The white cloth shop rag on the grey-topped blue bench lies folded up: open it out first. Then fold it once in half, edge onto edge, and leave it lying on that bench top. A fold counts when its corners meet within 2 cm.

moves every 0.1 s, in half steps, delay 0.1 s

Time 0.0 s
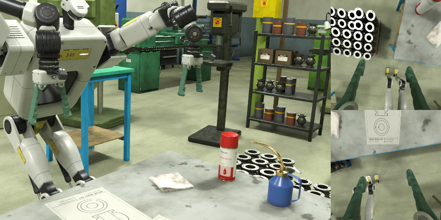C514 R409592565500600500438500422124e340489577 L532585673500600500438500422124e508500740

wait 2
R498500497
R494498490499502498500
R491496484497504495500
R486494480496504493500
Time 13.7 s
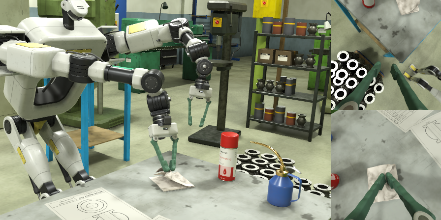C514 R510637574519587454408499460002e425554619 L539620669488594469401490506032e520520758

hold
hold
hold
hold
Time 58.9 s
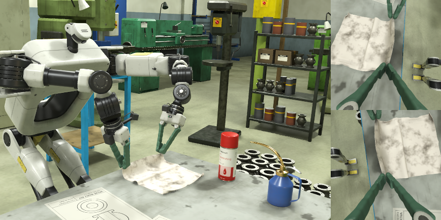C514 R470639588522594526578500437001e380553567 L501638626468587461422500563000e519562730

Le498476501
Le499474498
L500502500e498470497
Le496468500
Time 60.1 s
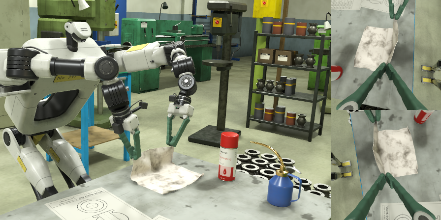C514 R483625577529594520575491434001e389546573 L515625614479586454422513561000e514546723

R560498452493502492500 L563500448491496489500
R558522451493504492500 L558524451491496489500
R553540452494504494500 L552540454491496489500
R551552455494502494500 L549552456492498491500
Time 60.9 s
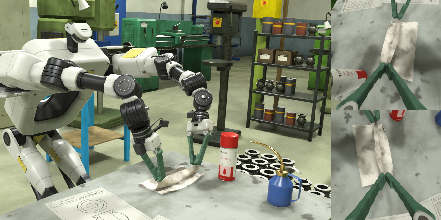C514 R504640560536592514572482433001e410557588 L536640596491583445422528556000e504560705

R524540482497502499511 L524542482499500498512e463546459
R516518488 L512518489e478526481
R509506495499500498523 L506504494499498498524e495508496
R507498496 L502502496e496504498
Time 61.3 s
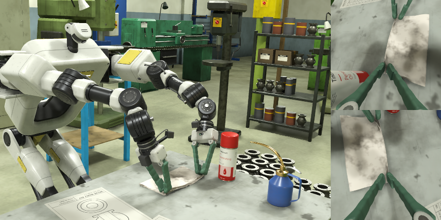C514 R508646556537592513572481433011e418568597 L541646593492583445423530556011e497569697

R507492496500500500512 L503500498500500500512
R502476492 L506484503
R493458488500500500510 L509464511500500500510
R479432484 L513436523
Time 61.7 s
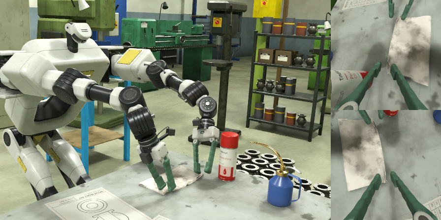C514 R508641554537592513572481433037e418566597 L543641593492583444423530556037e498566698

R468420484500502500511e479440480 L508424535500500500511
R455428489e468436468 L504426544
R449442499500500500505 L495438549501500502506
R449452503 L493452548e536442567
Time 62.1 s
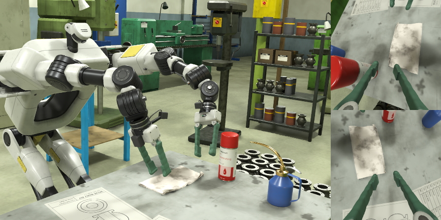C514 R501627552538592512571480433050e414555593 L544627601493582444422531555050e505554707

R453462506501498502500 L491462542
R469478506 L492478527
hold
hold
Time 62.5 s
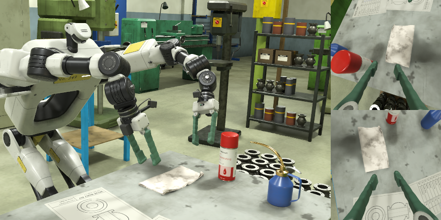C514 R493620553538592512571479433052e401547581 L542620608493583444422530555053e511545719

hold
L500500500
hold
hold
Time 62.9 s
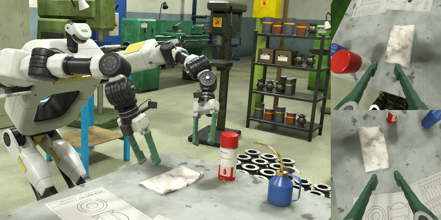C514 R493620553537592512572480433052e401547582 L542621608492583444422530555053e511545719

R500500500
hold
hold
hold
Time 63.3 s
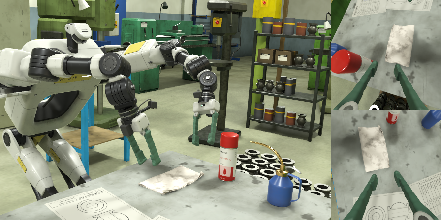C514 R493620553537592512572480433052e401547582 L542621608492583444422530555053e511545719

hold
hold
hold
hold
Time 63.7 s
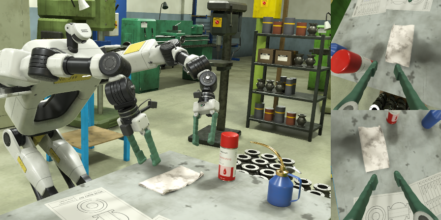C514 R493620553537592512572480433052e401547582 L542621608492583444422530555053e511545719

hold
hold
hold
hold
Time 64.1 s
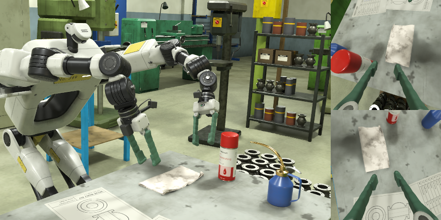C514 R493620553537592512572480433052e401547582 L542621608492583444422530555053e511545719

done
